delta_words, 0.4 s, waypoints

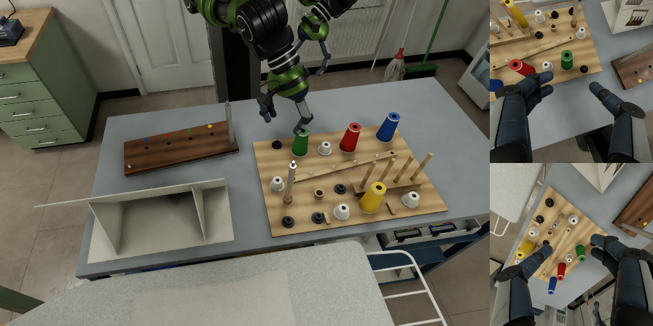R 73 490 488, -1 100 0, -77 -1 64, 58, tips 0 -38 145, 12 37 147, -12 37 147. L 173 552 770, -12 82 -56, -98 0 21, 54, tips 0 36 145, 12 -35 146, -12 -35 146. Base. Camera 813, -3 80 60, 100 4 0

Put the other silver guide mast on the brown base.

R right 32 up 17 near 35 ccw 5 close 2t500500500i500499500m500499500 L right 0 open 1t500500500i500500500m500500500 B500500500
